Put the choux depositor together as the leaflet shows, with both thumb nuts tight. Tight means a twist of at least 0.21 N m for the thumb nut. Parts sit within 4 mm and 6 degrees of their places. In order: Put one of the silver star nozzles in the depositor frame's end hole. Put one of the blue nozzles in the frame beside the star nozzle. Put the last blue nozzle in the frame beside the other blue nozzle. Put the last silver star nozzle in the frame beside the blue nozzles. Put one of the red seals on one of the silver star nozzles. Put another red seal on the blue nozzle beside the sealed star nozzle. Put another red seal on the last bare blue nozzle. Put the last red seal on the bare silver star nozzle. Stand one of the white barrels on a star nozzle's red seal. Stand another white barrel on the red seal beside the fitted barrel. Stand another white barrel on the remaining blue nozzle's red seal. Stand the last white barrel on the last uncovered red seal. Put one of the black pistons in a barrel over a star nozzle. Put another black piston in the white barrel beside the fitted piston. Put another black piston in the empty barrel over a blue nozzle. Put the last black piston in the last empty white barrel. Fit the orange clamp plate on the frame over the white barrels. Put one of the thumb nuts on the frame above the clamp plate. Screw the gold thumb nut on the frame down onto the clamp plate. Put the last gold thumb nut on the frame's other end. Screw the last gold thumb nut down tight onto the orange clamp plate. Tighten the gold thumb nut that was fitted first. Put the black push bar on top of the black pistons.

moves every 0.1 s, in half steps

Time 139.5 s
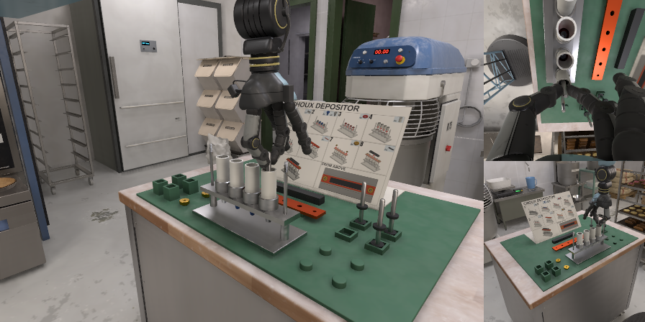C517 R513543403505600505572493569004t500486675i530597676m500513677r470599675e502359388

Rt500499500m500499500
R500498500m500501500
hold
R500498500t500500499m500501499
R500496500t500501499m500499499
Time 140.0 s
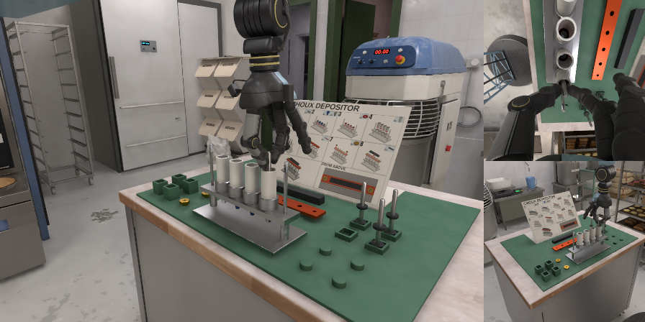C517 R513543403505600505572493569009t500484676i530597676m500516678r470599675e502359388

R500486500t500497500m500502500
R500476500t500492500i500509495m500506500r500508495
R500464500t500490500i500516490m500508500r500514491
R503458501t500494500i500516490m500505500r500519487
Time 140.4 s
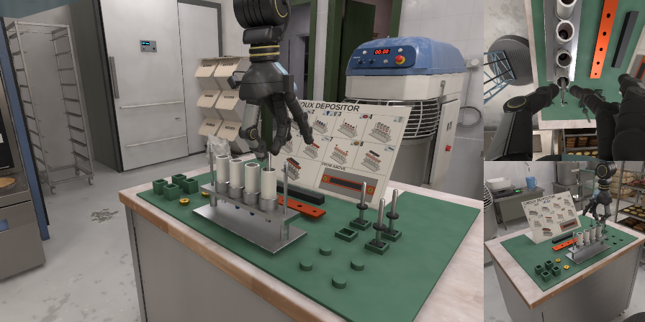C517 R513537403505600505572493569022t500477676i530607670m500521678r470609669e500355386

R517460501i500516489r500515489
R538466504i500513491r500512491
R572482509i500510492r500507494
R597494515
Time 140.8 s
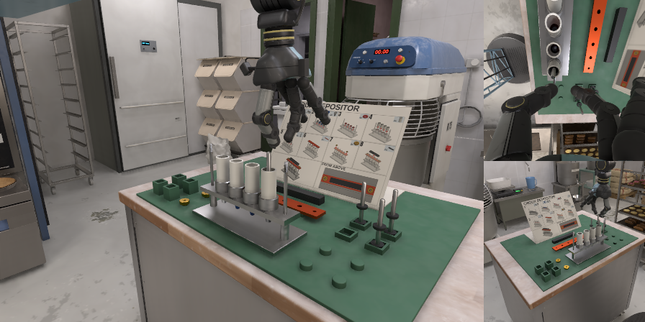C517 R520532404505600505572493569024t500475676i530621660m500522678r470624658e502350380

R614506516i500503497r500501499
R618510519498500501500r500505496
R616516520r500505496
R613522519r500502498
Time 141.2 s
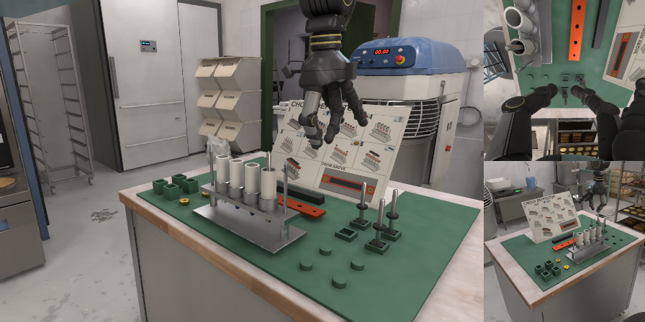C517 R546534409504600504572495569024t500475676i530624657m500522678r470625657e516355376

R610534518
R605546517r500501499
R588564513
R570576510
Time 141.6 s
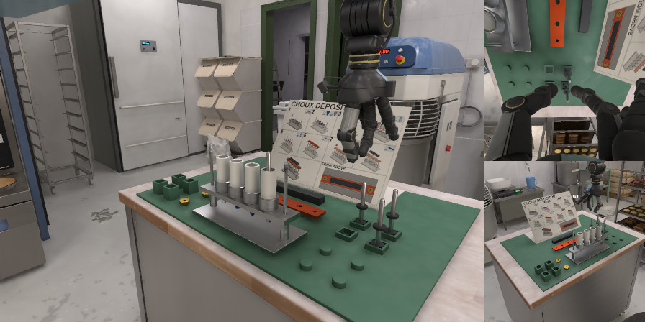C517 R566545412503600503572495569024t500475676i530624657m500522678r470623658e530367376

R542574507
R521558503
R504532500
R499510498
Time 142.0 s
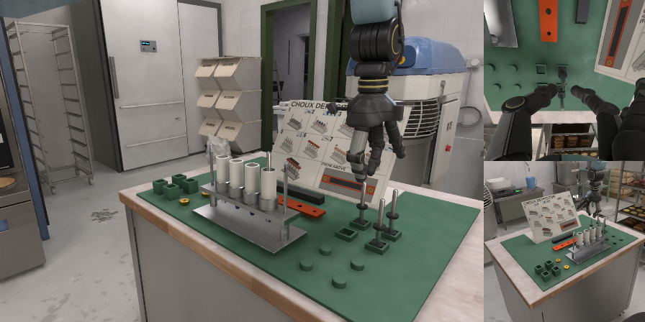C517 R570555413504600504572495569024t500475676i530624657m500522678r470624658e536379379

hold
hold
hold
R498508501
R498518501
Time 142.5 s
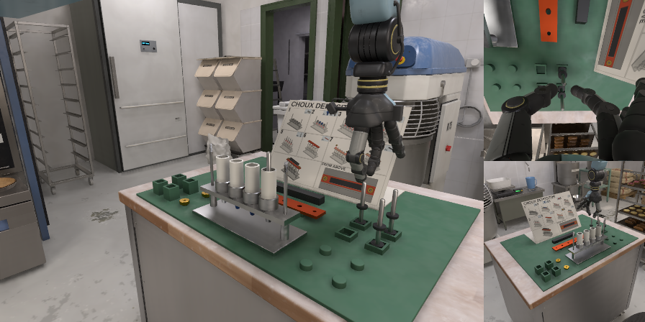C517 R570555413504600504572494569024t500475676i530624657m500522678r470624658e536379379

R498530501
R501536502t500501500m500499500r500501499
R500538500t500505500m500496500
R500534500
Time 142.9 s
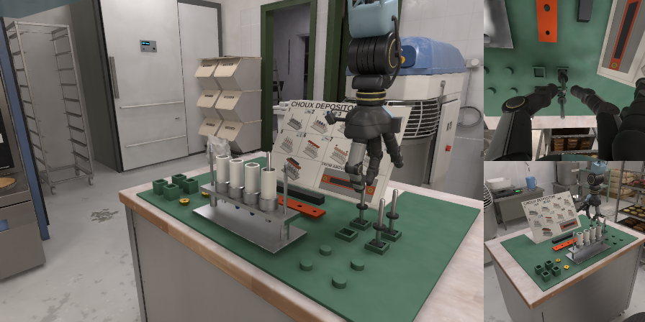C517 R570561413504600504572494569023t500476676i530624657m500522678r470623658e538385381

R500520500t500505500m500496500
Rt500505500m500496500
R500500500t500505500m500496500
Rt500505500m500496500
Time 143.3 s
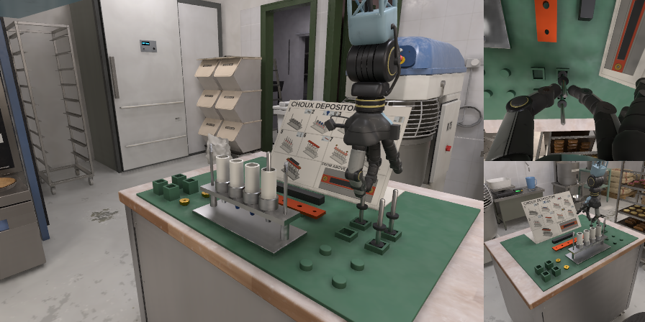C517 R570565413504600504572494569011t500483676i530624657m500516678r470623659e539387382

Rt500505500m500496500
Rt500501500m500500501
Rt500504498i500498502m500492497r500501499
Rt500509496i500494505m500484493r500497503
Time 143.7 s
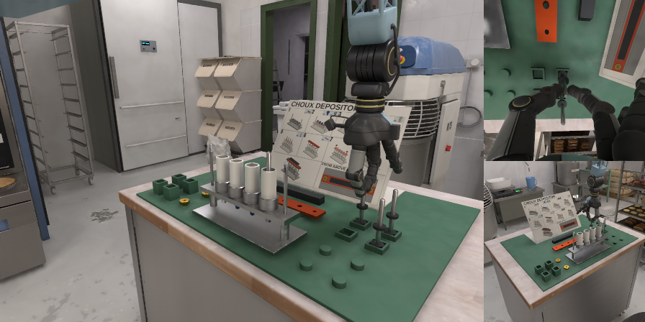C517 R570565413504600504572494569007t500485676i530624657m500515678r470623659e539387381

Rt500513494i500493506m500478489r500493506
Ri500492506m500480490r500491507
Rt500514494i500492506m500479491r500491507
R500490500i500492506r500493505
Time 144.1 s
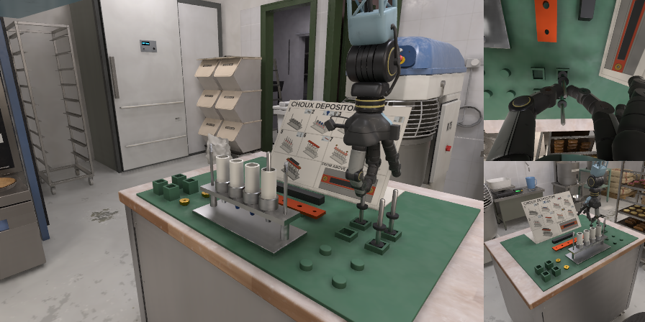C517 R570565413504600504572494569004t500486675i530615664m500513677r470614666e539387382

R500474500i500492505r500494504
R497448499i500492505
R492420498i500492505r500496503
R481400500i500492505r500496503
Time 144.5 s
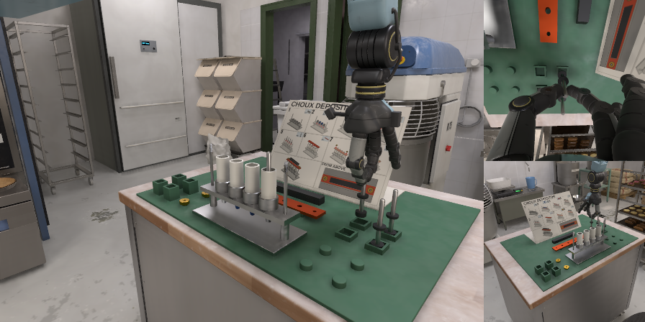C517 R569558413504600504572494569004t500486675i530607670m500513678r470608670e536379379

R465392501i500492504m500479490r500497502
R446398501i500493503r500501499
R427408501
R411424501i500496502
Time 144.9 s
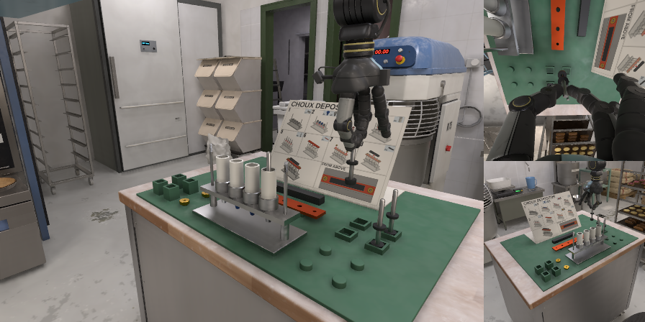C517 R559535413505600505572493569004t500486675i530597675m500513678r470603673e524360375

R400438501
R392452501
R387462500
R384472499
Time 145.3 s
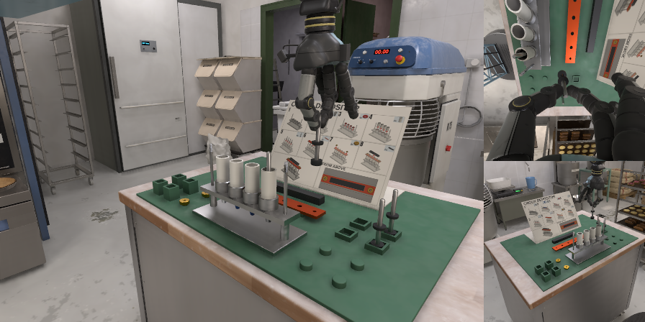C517 R538524413505600505572493569004t500486675i530594676m500513678r470603673e507348375

R382482500
R382488500498500501500
R385494501
R400498501
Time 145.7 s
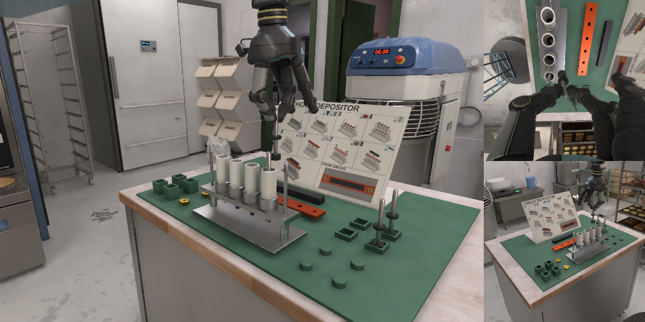C517 R514521413505600504572494569004t500486675i530594677m500513678r470603673e491343378

R425502500
R455502500
R480502498
hold
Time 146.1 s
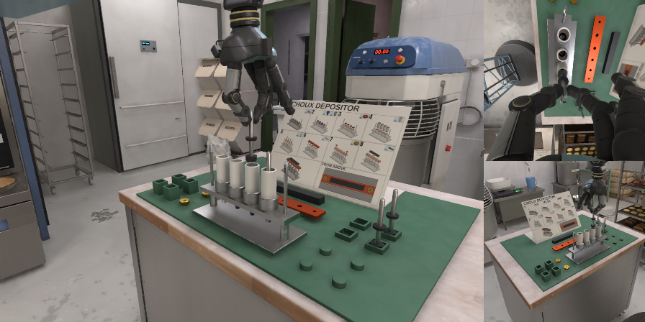C517 R503522413505600504572494569004t500486675i530594677m500513678r470603673e483342380

hold
hold
R503506501
R503512501502500499500
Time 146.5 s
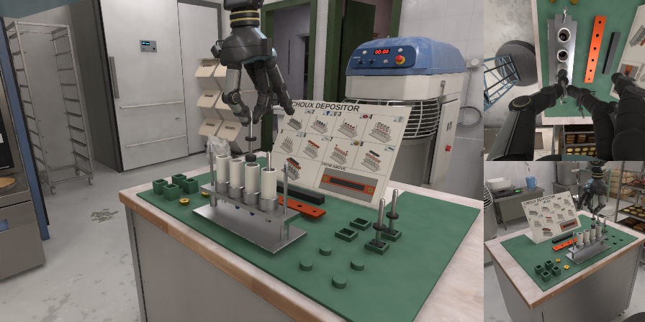C517 R503522413504600504572494569004t500486675i530594677m500513678r470603673e484343380

R501520502
R500524500
R500530500
R499534498
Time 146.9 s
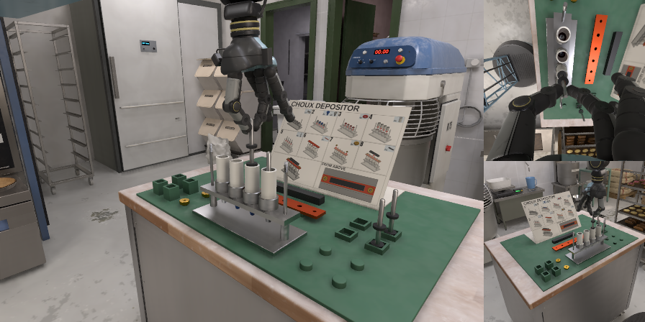C517 R504527413505600505572493569004t500486675i530594677m500513678r470603673e485346383

R499542498
R499548498
R500550500
R500546500
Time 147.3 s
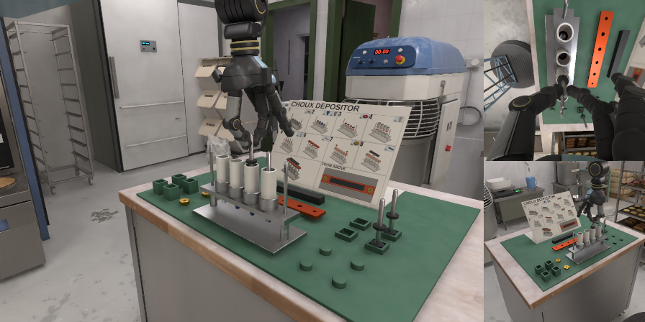C517 R503536413505600504572494569004t500486675i530594677m500513678r470603673e488354390

R499540498
R499532498
R501518497
hold
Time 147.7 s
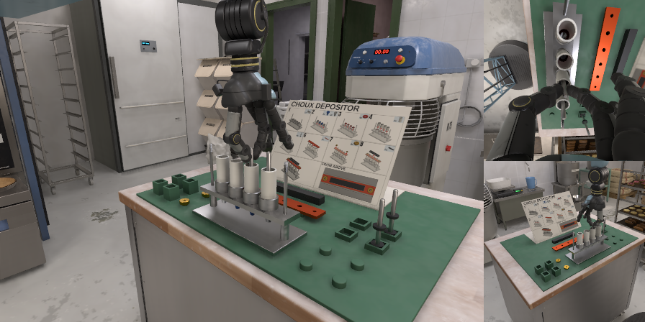C517 R503543413505600504572493569004t500486675i530594677m500513677r470603673e491360394

hold
R500500500
hold
Rt500506498m500489496r500503498
R500498500t500501500m500499500r500501500
Rt500499500m500501500
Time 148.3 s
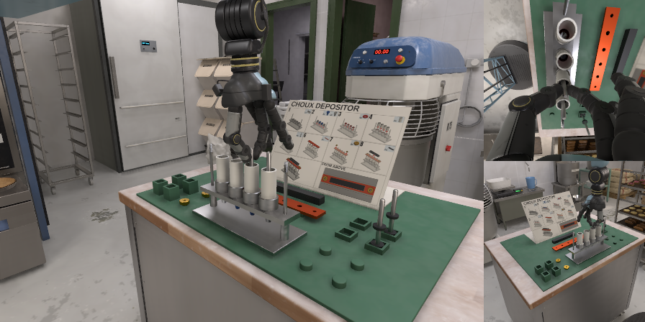C517 R503543413505600505572493569005t500485676i530594677m500514678r470603674e491360393

hold
Rt500499499m500500499r500501500
R500498500t500498499i500502499m500500499
R500492500t500497500i500504498m500502500r500502499
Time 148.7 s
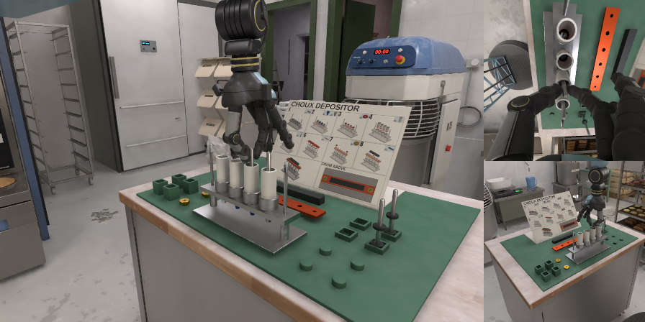C517 R503543413505600505572493569009t500484675i530594676m500516678r470604673e491360393

R500482500t500493500i500511494m500506500r500507495
R502470499t500493500i500517491r500512492
R502460499t500495500i500516490r500509494
R510456496i500516489r500514489
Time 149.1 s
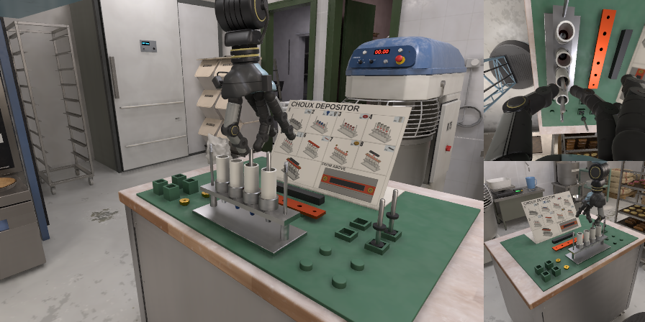C517 R503539413505600505572493569020t500478675i530608670m500521678r470609669e489355390

R522458491i500513490r500508493
R549470481r500507494
R580484469i500506495r500507494
R603498462
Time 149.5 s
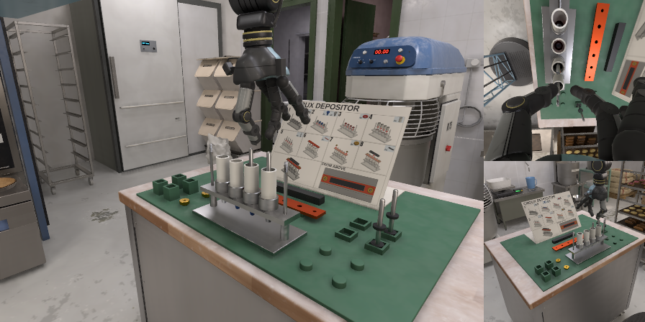C517 R512531409505600505572493569022t500476675i530623658m500521678r470621660e494350383

R613504458
R612508456498500501500
R610510457
R608516458
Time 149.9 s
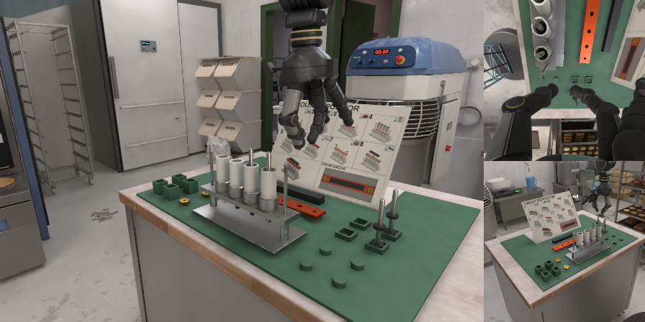C517 R535532401504600504572494569022t500476675i530624657m500522678r470624657e513352375

R609522460
R607530459
R605540460
R593554463500500500500
